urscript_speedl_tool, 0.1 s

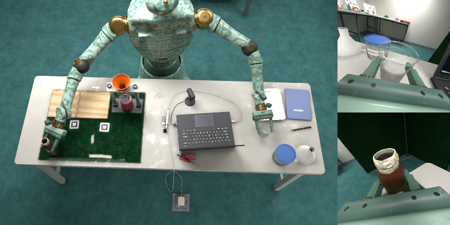R -672 1692 577, -40 34 -85, -90 2 43, 53. L 556 1719 683, 12 21 -97, -99 2 -12, 66. Base. Camera 1801, 0 91 42, 100 0 0

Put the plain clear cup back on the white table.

speedl(in_tool([0.000, 0.000, 0.000, 0.00, 0.00, 0.00]), a=5) # right
rq_move(155) # right
speedl(in_tool([0.000, 0.000, 0.000, 0.00, 0.00, 0.00]), a=5) # left
rq_move(106) # left
set_base([0.000, 0.000, 0.00])
